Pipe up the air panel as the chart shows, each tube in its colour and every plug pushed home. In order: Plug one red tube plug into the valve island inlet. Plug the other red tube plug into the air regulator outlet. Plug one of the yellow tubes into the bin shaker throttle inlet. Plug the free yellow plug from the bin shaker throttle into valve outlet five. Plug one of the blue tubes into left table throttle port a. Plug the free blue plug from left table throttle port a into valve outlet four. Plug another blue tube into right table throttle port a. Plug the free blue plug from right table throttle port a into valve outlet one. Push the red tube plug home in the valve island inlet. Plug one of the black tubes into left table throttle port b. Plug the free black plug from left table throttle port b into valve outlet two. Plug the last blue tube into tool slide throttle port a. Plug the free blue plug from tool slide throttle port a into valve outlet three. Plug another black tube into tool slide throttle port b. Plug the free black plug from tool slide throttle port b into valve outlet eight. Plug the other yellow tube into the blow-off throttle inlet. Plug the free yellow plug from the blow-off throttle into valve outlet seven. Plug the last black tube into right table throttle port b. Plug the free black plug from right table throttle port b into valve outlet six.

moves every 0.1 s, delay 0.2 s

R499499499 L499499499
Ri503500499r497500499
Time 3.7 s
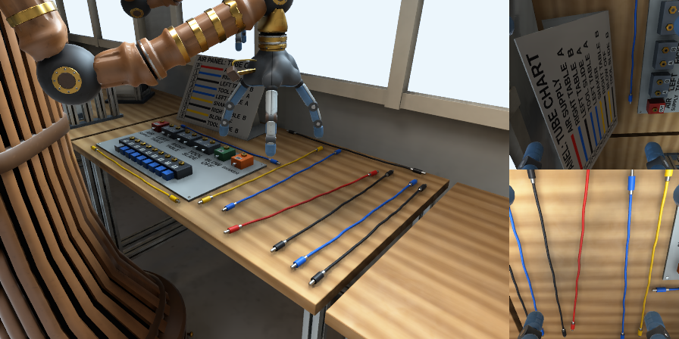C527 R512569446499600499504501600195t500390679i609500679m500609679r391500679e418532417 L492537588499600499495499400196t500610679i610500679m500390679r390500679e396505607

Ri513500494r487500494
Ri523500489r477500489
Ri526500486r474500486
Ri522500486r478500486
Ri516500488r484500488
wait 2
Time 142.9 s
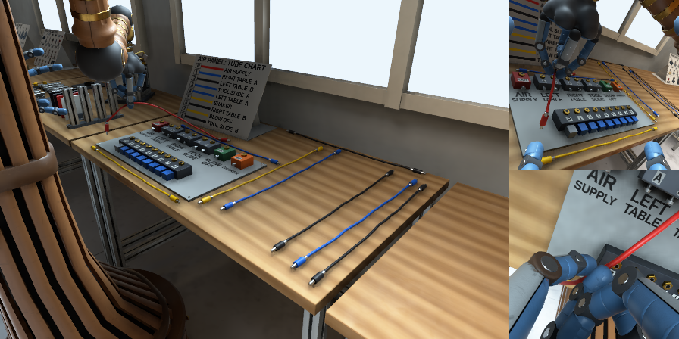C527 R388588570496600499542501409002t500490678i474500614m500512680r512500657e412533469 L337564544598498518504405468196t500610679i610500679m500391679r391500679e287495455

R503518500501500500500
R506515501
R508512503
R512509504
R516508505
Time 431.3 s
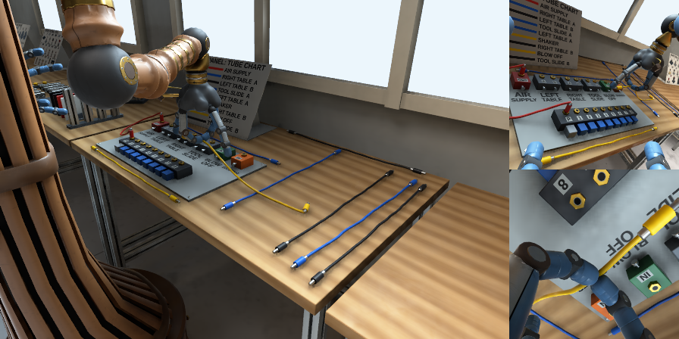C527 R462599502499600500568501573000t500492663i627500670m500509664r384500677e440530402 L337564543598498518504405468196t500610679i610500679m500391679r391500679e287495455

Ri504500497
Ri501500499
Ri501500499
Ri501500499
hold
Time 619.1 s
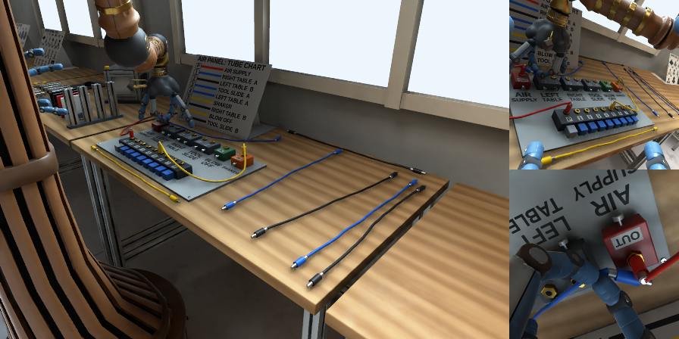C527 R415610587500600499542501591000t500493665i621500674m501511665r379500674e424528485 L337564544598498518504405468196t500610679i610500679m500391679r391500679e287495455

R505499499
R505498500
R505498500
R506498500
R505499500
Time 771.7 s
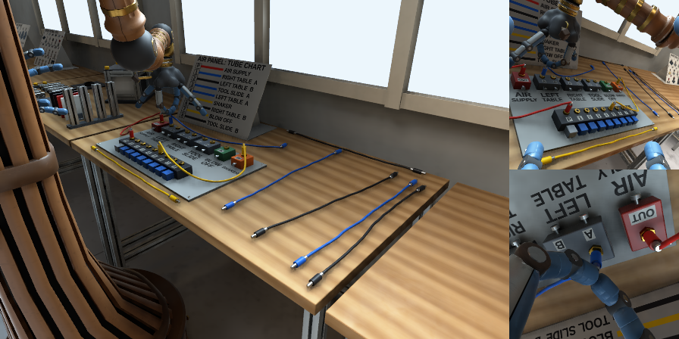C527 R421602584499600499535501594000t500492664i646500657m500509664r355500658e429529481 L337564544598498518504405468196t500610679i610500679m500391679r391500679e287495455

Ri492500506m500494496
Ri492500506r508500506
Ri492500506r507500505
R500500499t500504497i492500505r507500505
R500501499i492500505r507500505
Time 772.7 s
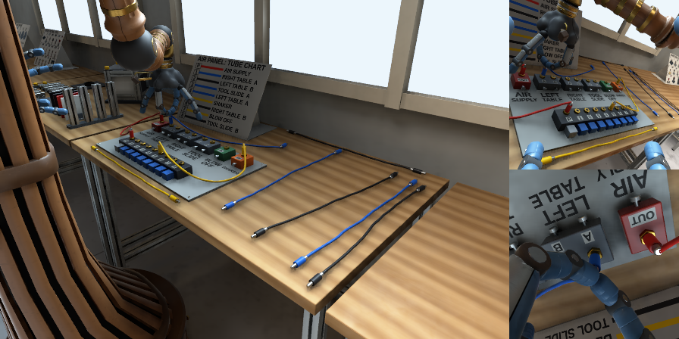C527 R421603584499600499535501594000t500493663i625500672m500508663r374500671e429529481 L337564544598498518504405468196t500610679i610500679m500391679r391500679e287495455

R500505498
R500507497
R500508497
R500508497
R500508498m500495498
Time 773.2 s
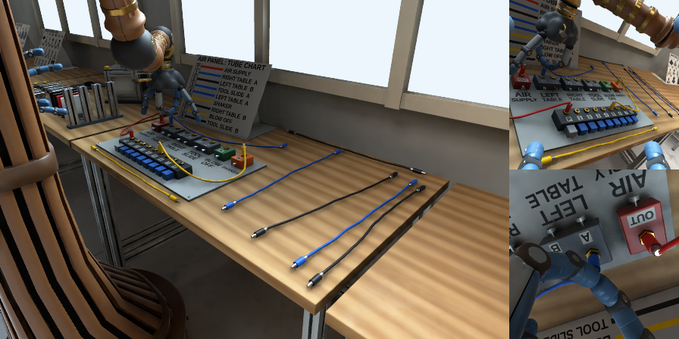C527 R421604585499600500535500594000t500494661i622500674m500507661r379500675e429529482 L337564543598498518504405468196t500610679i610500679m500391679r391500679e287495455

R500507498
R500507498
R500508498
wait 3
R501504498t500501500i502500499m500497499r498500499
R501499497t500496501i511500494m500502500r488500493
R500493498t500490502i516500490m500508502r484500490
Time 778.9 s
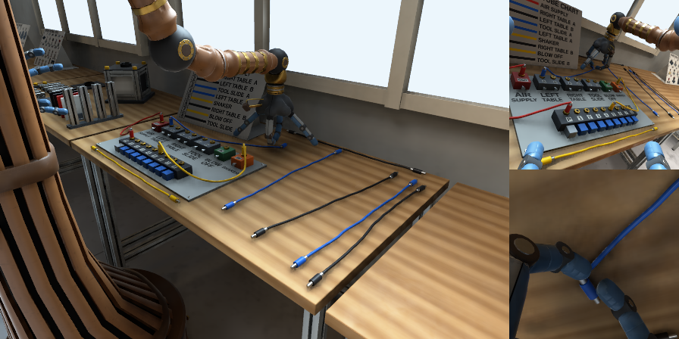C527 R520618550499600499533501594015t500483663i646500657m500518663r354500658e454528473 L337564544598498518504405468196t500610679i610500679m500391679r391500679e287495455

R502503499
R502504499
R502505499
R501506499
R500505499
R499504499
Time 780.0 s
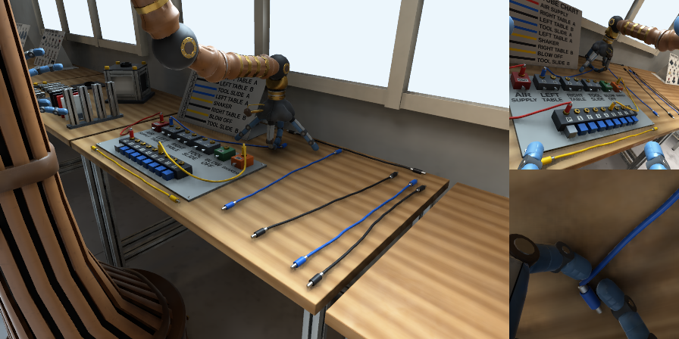C527 R521623550499600499533501594015t500483663i646500657m500518663r354500658e455527475 L337564544598498518504405468196t500610679i610500679m500391679r391500679e287495455

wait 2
Rt500505500m500495500
hold
Rt500505500m500495500
Rt500505500m500495500
Rt500505500m500495500
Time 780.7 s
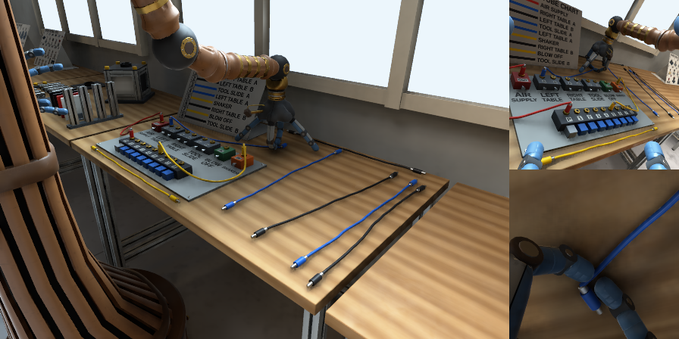C527 R522623550499600499533501594007t500487663i646500657m500514663r354500658e455527475 L337564544598498518504405468196t500610679i610500679m500391679r391500679e287495455

Rt500505500m500495500
Rt500505499m500494500
Rt500506499m500493500
Rt500502498m500497498
Rt500506495i497500502m500493494r502500502
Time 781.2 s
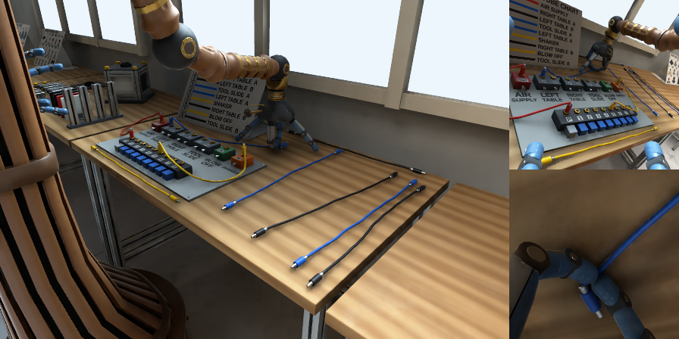C527 R522623550499600499533501594000t500491665i646500657m500510665r354500658e455527475 L337564544598498518504405468196t500610679i610500679m500391679r391500679e287495455

Rt500507494i493500506m500491493r508500506
Ri492500506
Ri492500506r508500506
Ri492500506r508500506
Ri492500506r508500505
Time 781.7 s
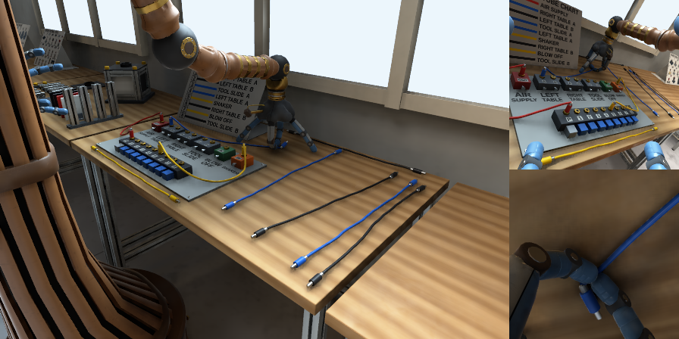C527 R522623550499600499533501594000t500491666i640500663m500509666r362500663e455527475 L337564544598498518504405468196t500610679i610500679m500391679r391500679e287495455

R499497499i492500505r508500505
R499495500i492500505r508500505
R498492500i492500505r506500504
R498490499i493500504r506500504e494502500
R497489499i494500504r506500503
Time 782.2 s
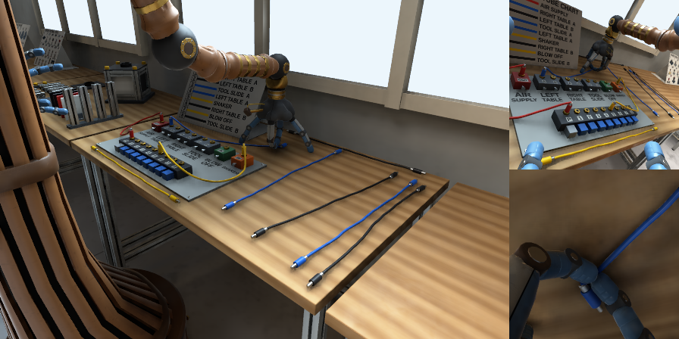C527 R521622550499600499533501594000t500491666i628500670m500509666r372500670e455527475 L337564544598498518504405468196t500610679i610500679m500391679r391500679e287495455

R496488500500502500500
R494487499500504500500
R490485499500506500500
R486484499500507500500
R481483500500507500500i500500499
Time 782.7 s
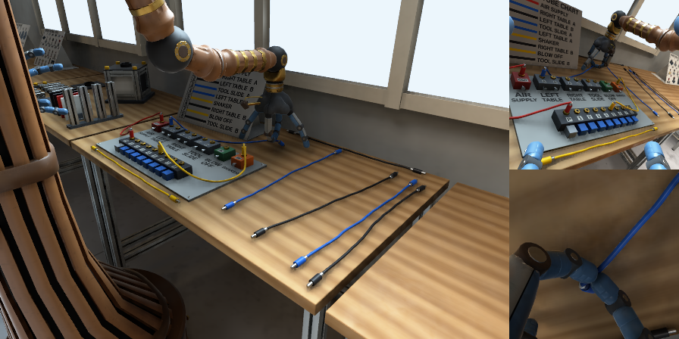C527 R519616550500600500537501593000t500491666i622500675m500509666r379500674e452528473 L337564544598498518504405468196t500610679i610500679m500391679r391500679e287495455

R477481500500507500500
R478482499500506500500
R482486500500504500500
R488492500500503501500
Ri500500501
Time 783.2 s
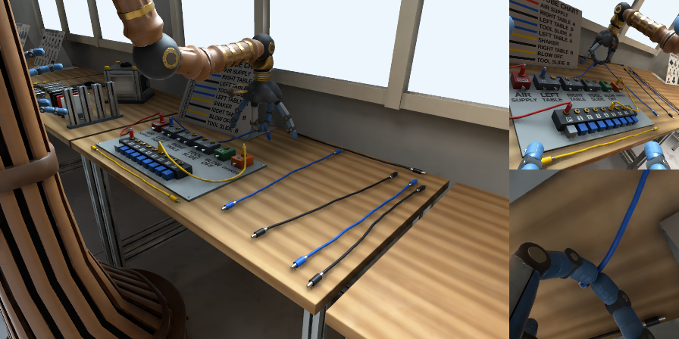C527 R509606550500600500548500588000t500491666i621500674m500509666r379500674e445531468 L337564544598498518504405468196t500610679i610500679m500391679r391500679e287495455

hold
hold
R500499499
hold
Ri500500499
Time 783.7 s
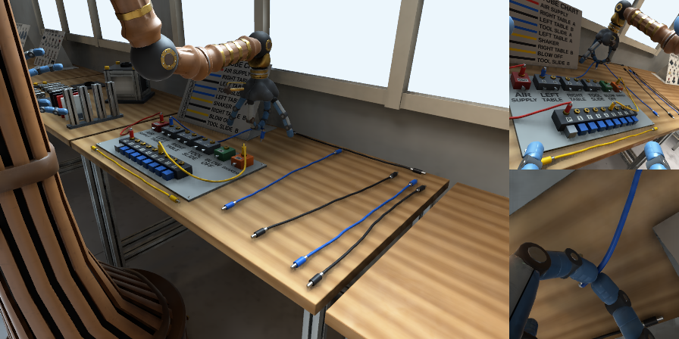C527 R507605550499600500550500587000t500491666i622500675m500509666r379500674e444532468 L337564544598498518504405468196t500610679i610500679m500391679r391500679e287495455

hold
hold
hold
hold
Ri500500501
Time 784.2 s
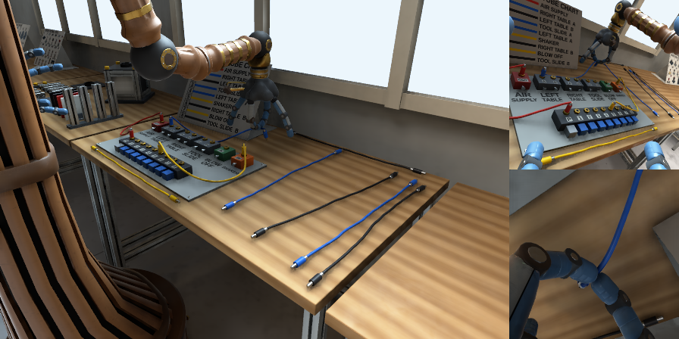C527 R507605550499600500550500587000t500491666i621500674m500509666r379500674e444532468 L337564544598498518504405468196t500610679i610500679m500391679r391500679e287495455

hold
hold
hold
Ri500500499
hold
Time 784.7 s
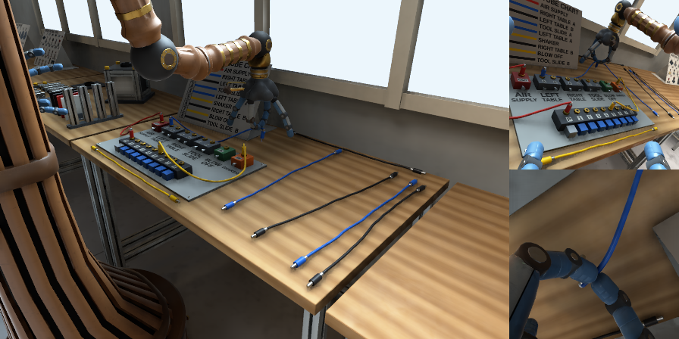C527 R507605550499600500550500587000t500491666i622500675m500509666r379500674e444532468 L337564544598498518504405468196t500610679i610500679m500391679r391500679e287495455

hold
Ri500499500
hold
Ri499500501
hold
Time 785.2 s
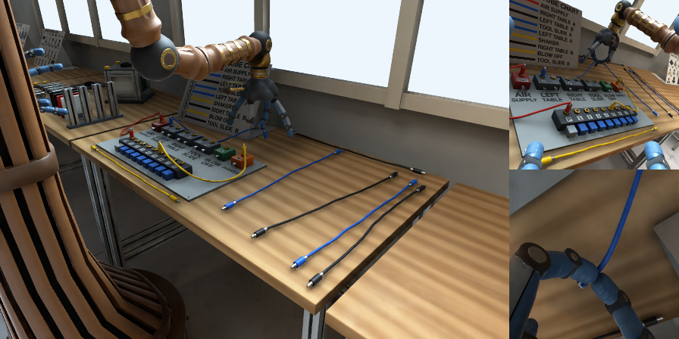C527 R507605550499600500550500587000t500491666i622500674m500509666r379500674e444532468 L337564544598498518504405468196t500610679i610500679m500391679r391500679e287495455

hold
hold
hold
hold
hold
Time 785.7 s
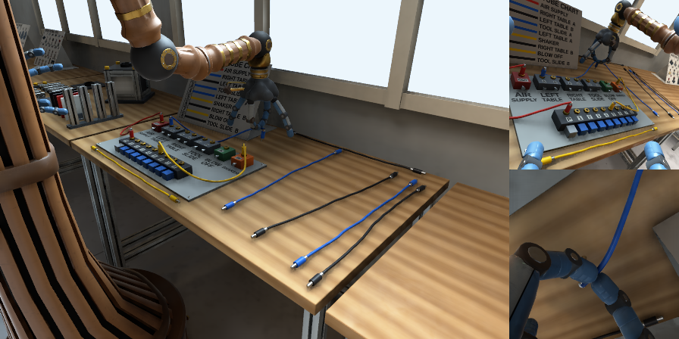C527 R507605550499600500550500587000t500491666i621500675m500509666r379500674e444532468 L337564544598498518504405468196t500610679i610500679m500391679r391500679e287495455

hold
hold
hold
hold
hold
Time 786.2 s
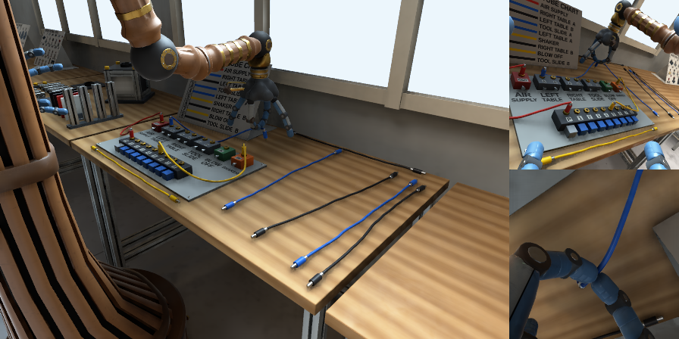C527 R507605550499600500550500587000t500491666i621500675m500509666r379500674e444532468 L337564544598498518504405468196t500610679i610500679m500391679r391500679e287495455

hold
hold
hold
hold
hold
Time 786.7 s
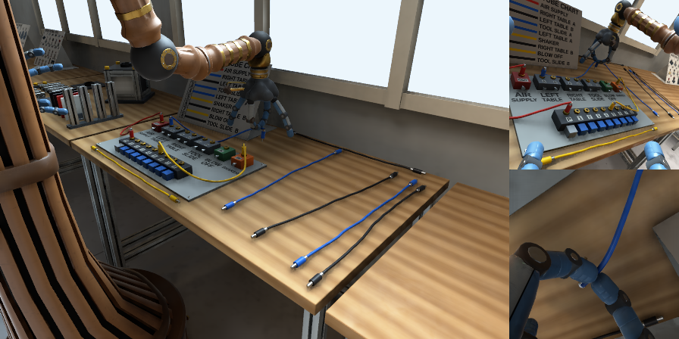C527 R507605550499600500550500587000t500491666i621500675m500509666r379500674e444532468 L337564544598498518504405468196t500610679i610500679m500391679r391500679e287495455

hold
hold
hold
hold
hold
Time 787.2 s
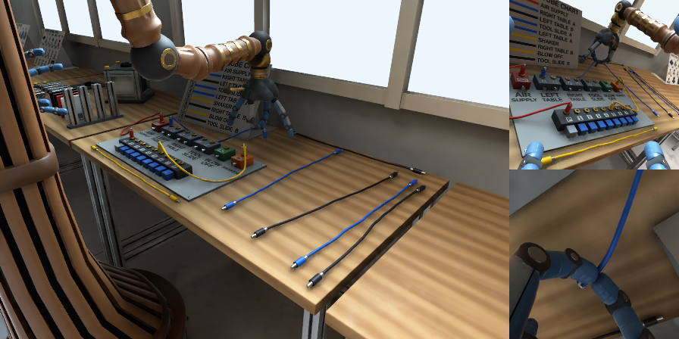C527 R507605550499600500550500587000t500491666i621500675m500509666r379500674e444532468 L337564544598498518504405468196t500610679i610500679m500391679r391500679e287495455

hold
hold
hold
hold
hold
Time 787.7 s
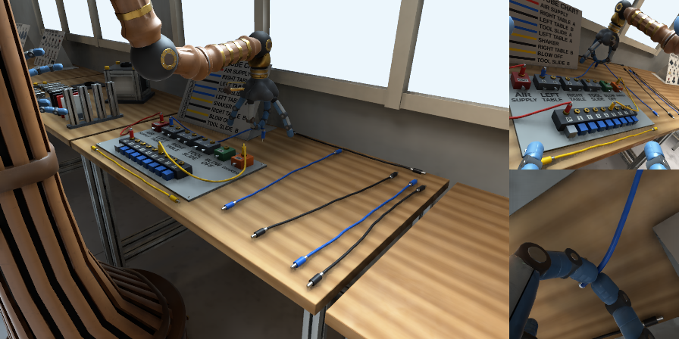C527 R507605550499600500550500587000t500491666i621500675m500509666r379500674e444532468 L337564544598498518504405468196t500610679i610500679m500391679r391500679e287495455

hold
hold
hold
hold
hold
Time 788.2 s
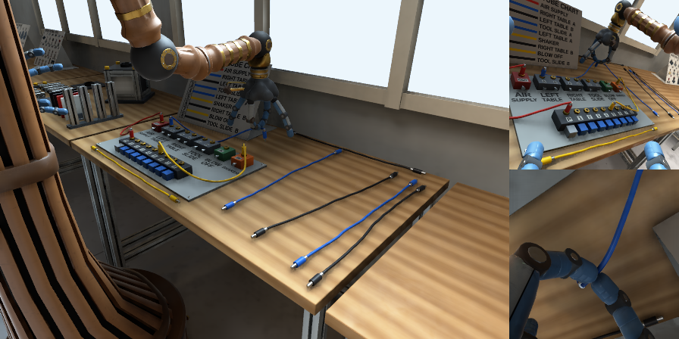C527 R507605550499600500550500587000t500491666i621500675m500509666r379500674e444532468 L337564544598498518504405468196t500610679i610500679m500391679r391500679e287495455

hold
hold
hold
hold
hold
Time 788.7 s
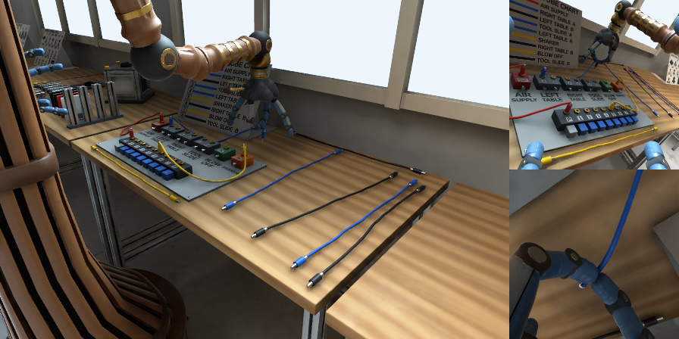C527 R507605550499600500550500587000t500491666i621500675m500509666r379500674e444532468 L337564544598498518504405468196t500610679i610500679m500391679r391500679e287495455

hold
hold
hold
hold
hold
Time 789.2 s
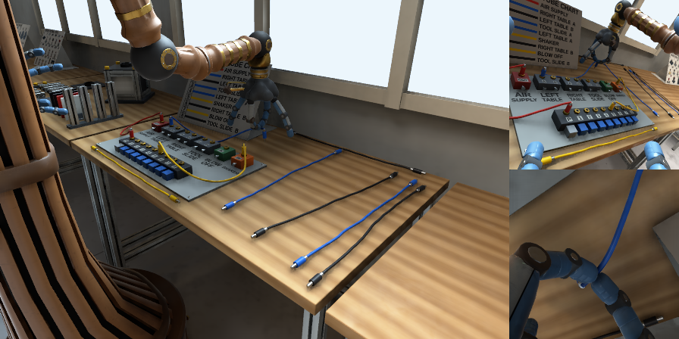C527 R507605550499600500550500587000t500491666i621500675m500509666r379500674e444532468 L337564544598498518504405468196t500610679i610500679m500391679r391500679e287495455

hold
hold
hold
hold
hold
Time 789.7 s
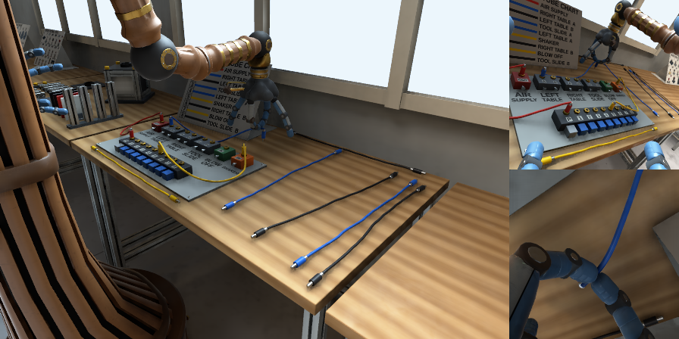C527 R507605550499600500550500587000t500491666i621500675m500509666r379500674e444532468 L337564544598498518504405468196t500610679i610500679m500391679r391500679e287495455

hold
hold
hold
R494494498500503500500
R488489497500508500500
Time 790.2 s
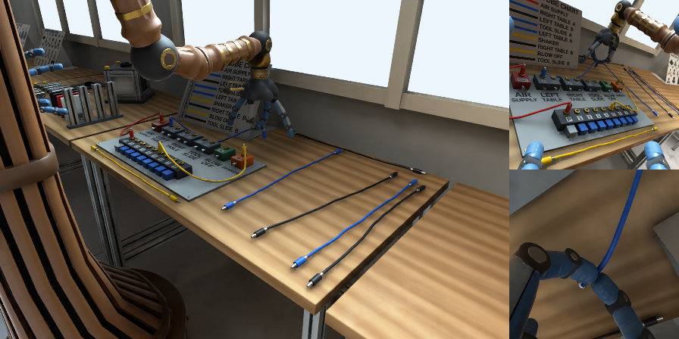C527 R507605550499600500550500587000t500491666i621500675m500509666r379500674e444532468 L337564544598498518504405468196t500610679i610500679m500391679r391500679e287495455

R482485495500512500500
R479482494500514500500
R478482493500516500500
R478484493500516501500
R479486492500516501500
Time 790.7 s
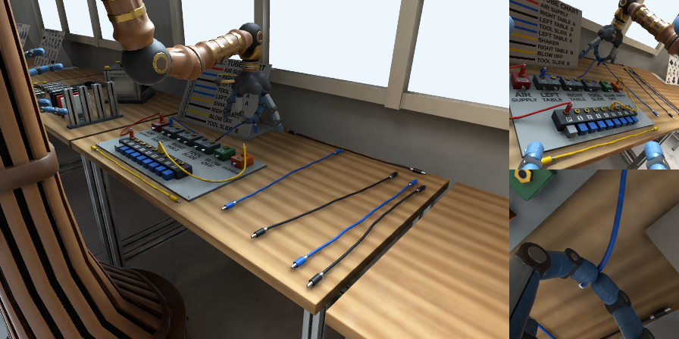C527 R499598548500600500565500576000t500491666i621500675m500509666r379500674e440534464 L337564544598498518504405468196t500610679i610500679m500391679r391500679e287495455

R479488491499516501500
R479491491499516500500
R480494491500515500500
R481495491500515501500
R481496491500516501500
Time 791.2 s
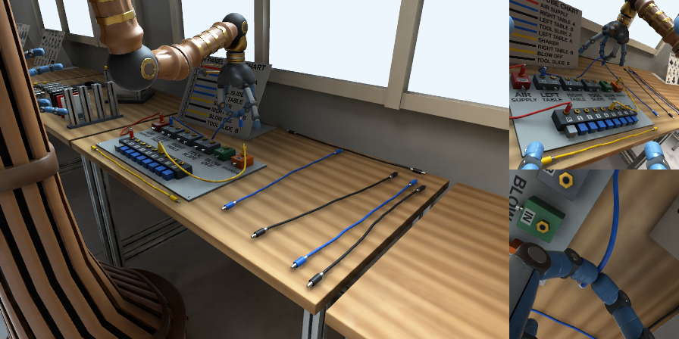C527 R487591544500600500585500552000t500491666i621500675m500509666r379500674e434536457 L337564543598498518504405468196t500610679i610500679m500391679r391500679e287495455

R482497490500516500500
R482498489500515500500
R482497489500515501500
R482497488500516501500
R481498488500516500500
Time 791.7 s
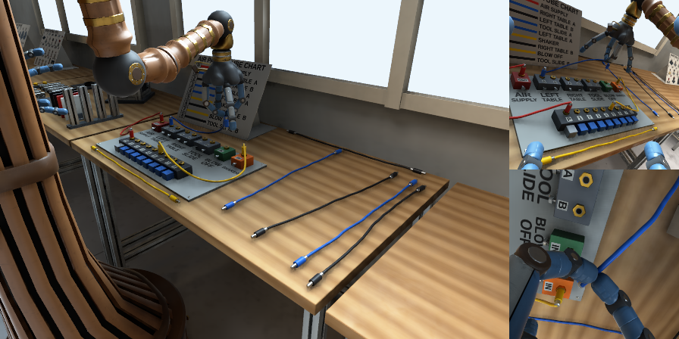C527 R476590539500600500597500525000t500491666i621500675m500509666r379500674e429537450 L337564543598498518504405468196t500610679i610500679m500391679r391500679e287495455

R480498490500515500500
R479499491500515501500
R478499492500514501500
R475501492499512500500
R473501492499510500500
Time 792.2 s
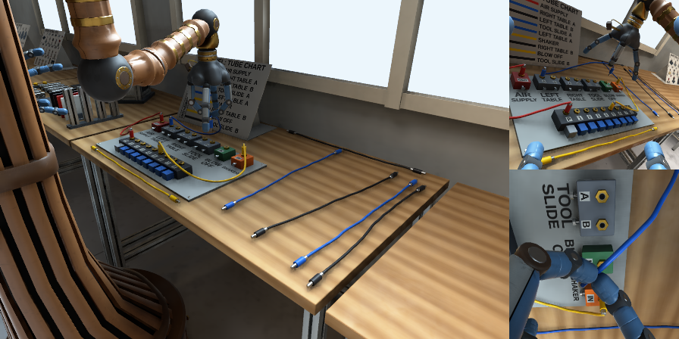C527 R465589534500600501600500495000t500491666i621500675m500509666r379500674e424538442 L337564543598498518504405468196t500610679i610500679m500391679r391500679e287495455

R472502491500509501500
R472502492500509501500
R471503493500509500500
R471503495500509500500
R472504495500509501500
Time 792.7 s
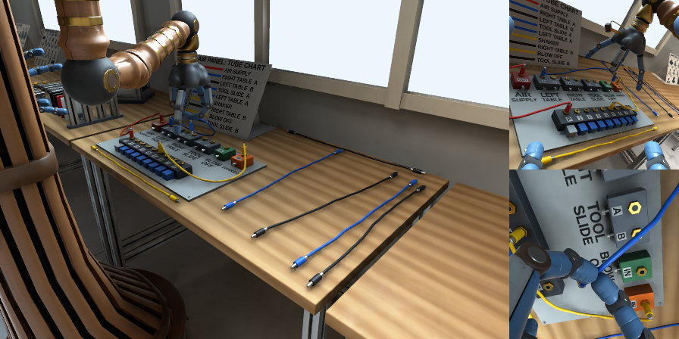C527 R450589530500600500597500476000t500491666i621500675m500509666r379500674e420537434 L337564543598498518504405468196t500610679i610500679m500391679r391500679e287495455

R474503497500509501500
R476504498500506500500
R478504498
R479504498
R479504499501500501500
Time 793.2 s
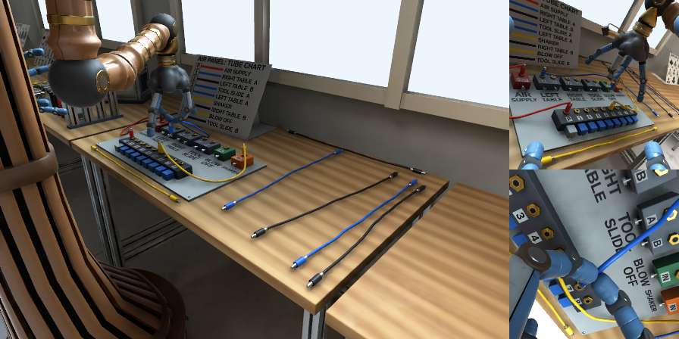C527 R435592529500600500592500462000t500491666i621500675m500509666r379500674e417537429 L337564543598498518504405468196t500610679i610500679m500391679r391500679e287495455

R479504499
R480503499
R482504499
R486505499
R491505499
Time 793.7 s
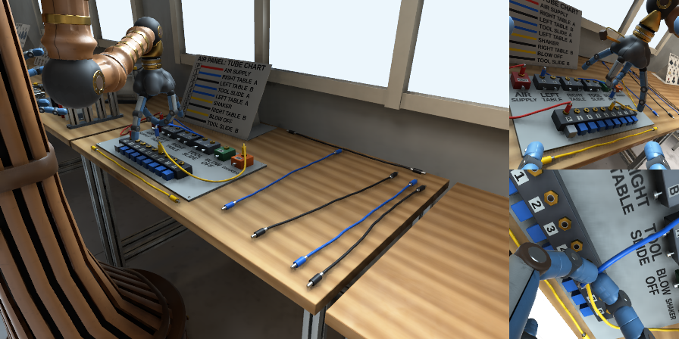C527 R424594529500600501592501462000t500491666i621500675m500509666r379500674e415536426 L337564543598498518504405468196t500610679i610500679m500391679r391500679e287495455

R495505499
R498506499
R500506500
R501507501
R501506501
